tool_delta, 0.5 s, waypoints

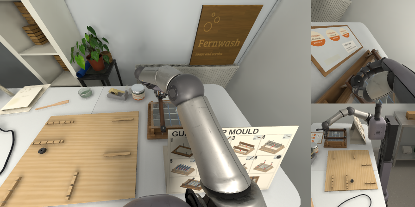R 29 458 460, 1 100 0, 99 -1 11, 18, tips 11 24 104, 20 55 105, 4 53 105, -8 36 47. Base. Head -6 49. Camera 561, 0 75 66, 100 0 0

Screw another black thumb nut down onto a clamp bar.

R500501501500499499487t501500500i500500500m500500500r500501500
